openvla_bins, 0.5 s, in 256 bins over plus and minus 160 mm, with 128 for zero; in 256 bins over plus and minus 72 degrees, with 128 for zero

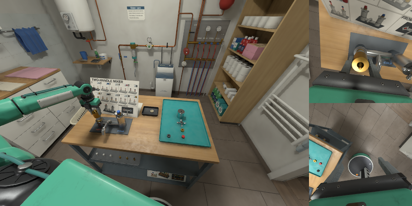R 522 183 305, 0 76 65, 57 53 -62, 110. L -414 71 731, 0 76 65, 100 5 -6, 46. Base. Camera 1479, 0 -76 -65

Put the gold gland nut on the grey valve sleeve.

128 128 128 128 128 128 255 128 133 132 128 128 128 88 128 128 128
